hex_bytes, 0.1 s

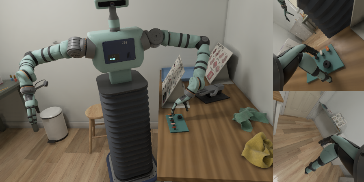R -524 453 766, 0 100 0, 27 0 -96, 81, tips 13 -10 103, 18 89 104, 3 90 105. L 214 620 982, 0 100 0, 97 0 24, 81, tips 13 10 103, 17 -87 105, 3 -82 106. Base. Camera 676, -4 42 91, 100 8 0

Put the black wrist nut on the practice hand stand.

8008008008008008000008008008008008008008008008008008008008008008003C780080080080080080080C87D733800800800
